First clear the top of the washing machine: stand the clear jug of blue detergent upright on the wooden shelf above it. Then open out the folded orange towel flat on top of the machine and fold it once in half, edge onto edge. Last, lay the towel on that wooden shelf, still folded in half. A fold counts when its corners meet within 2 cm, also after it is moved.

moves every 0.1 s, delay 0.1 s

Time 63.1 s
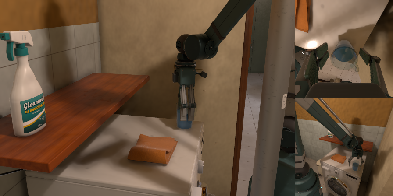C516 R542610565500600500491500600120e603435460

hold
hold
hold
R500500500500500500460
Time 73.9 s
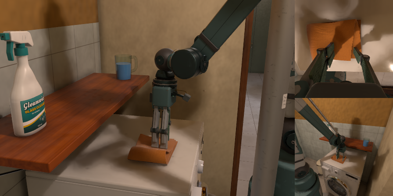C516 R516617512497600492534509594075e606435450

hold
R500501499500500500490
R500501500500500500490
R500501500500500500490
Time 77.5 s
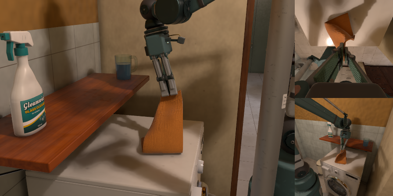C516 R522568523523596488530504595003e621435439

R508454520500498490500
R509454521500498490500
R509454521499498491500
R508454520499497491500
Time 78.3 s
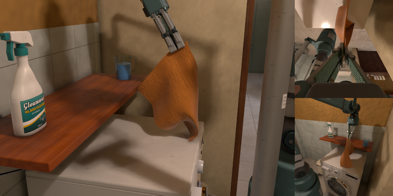C516 R530528541545588488526500597003e614435444

R508455522500499497500
R508455523
R508457522
R508459520
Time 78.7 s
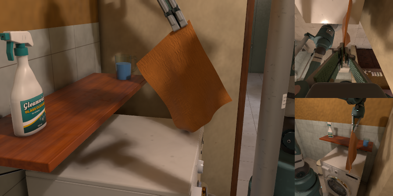C516 R532511550546588487525501597003e612435446

R506468516501499497500
R505477511
R503488506
R501496502
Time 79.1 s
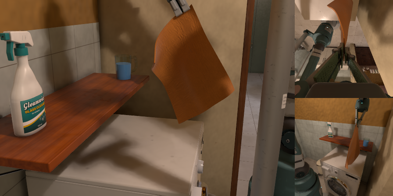C516 R535496557548587487525500597003e609435448

R500499500500500500500
R500499499500500500500
R500500500
hold
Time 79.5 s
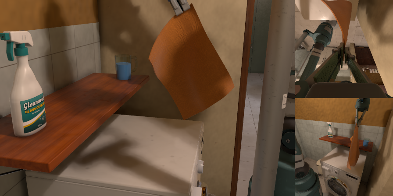C516 R535496557548587487525500597003e609435449

hold
hold
hold
hold
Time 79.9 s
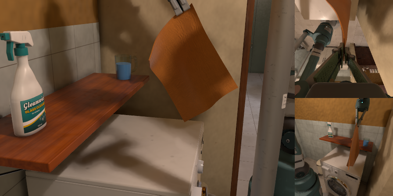C516 R535496557548587487525500597003e609435449

hold
hold
hold
hold
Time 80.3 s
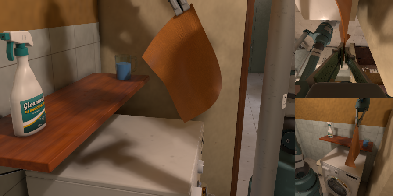C516 R535496557548587487525500597003e609435449

hold
hold
hold
hold
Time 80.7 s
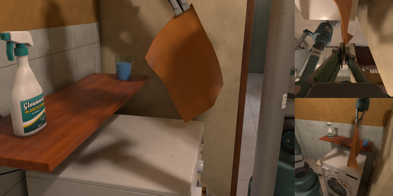C516 R535496557548587487525500597003e609435449

hold
hold
hold
hold
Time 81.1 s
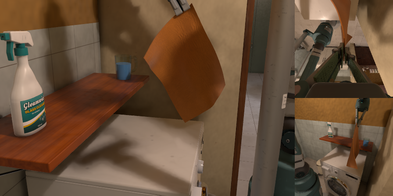C516 R535496557548587487525500597003e609435449

hold
hold
hold
hold
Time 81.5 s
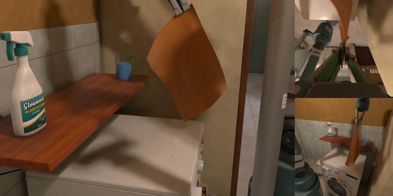C516 R535496557548587487525500597003e609435449

hold
hold
hold
hold
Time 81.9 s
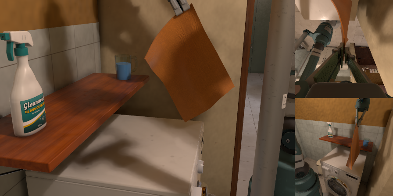C516 R535496557548587487525500597003e609435449

hold
hold
hold
hold
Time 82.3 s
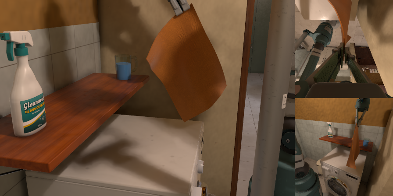C516 R535496557548587487525500597003e609435449

hold
hold
hold
hold
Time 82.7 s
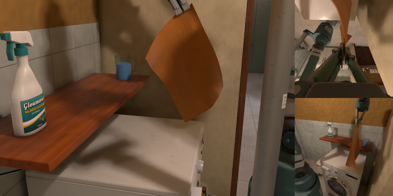C516 R535496557548587487525500597003e609435449

hold
hold
hold
hold
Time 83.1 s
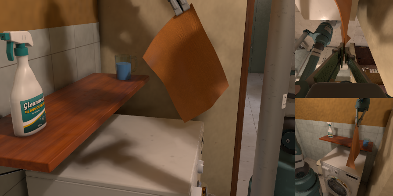C516 R535496557548587487525500597003e609435449

hold
hold
hold
hold
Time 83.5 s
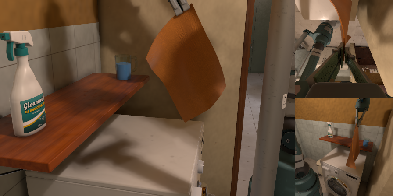C516 R535496557548587487525500597003e609435449

hold
hold
hold
hold
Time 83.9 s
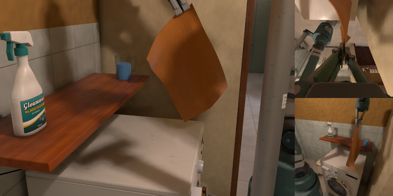C516 R535496557548587487525500597003e609435449

hold
hold
hold
hold
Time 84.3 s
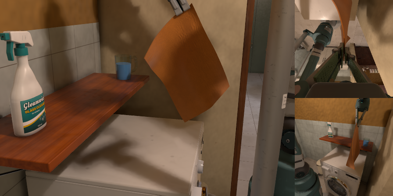C516 R535496557548587487525500597003e609435449

hold
hold
hold
hold
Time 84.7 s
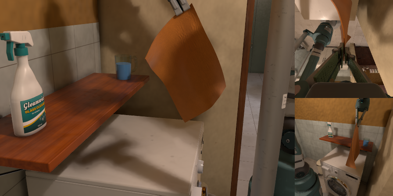C516 R535496557548587487525500597003e609435449

hold
hold
hold
hold
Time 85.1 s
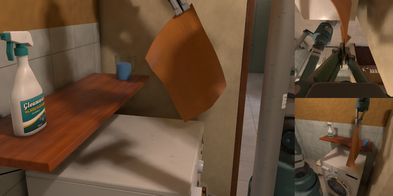C516 R535496557548587487525500597003e609435449

hold
hold
hold
hold
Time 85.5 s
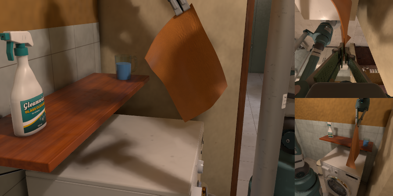C516 R535496557548587487525500597003e609435449

hold
hold
hold
R499500498
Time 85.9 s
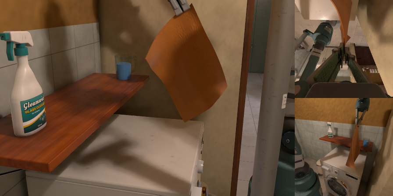C516 R535496557548587487525500597003e609435449

R496500488500499501500
R493501476500499502500
R490502463500498503500
R486503454499498504500
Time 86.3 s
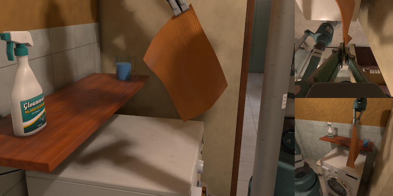C516 R533496550547587489524500597003e611435446

R485502449498498504500
R485502449498499505500
R485503448497499505500
R485503448497499505500
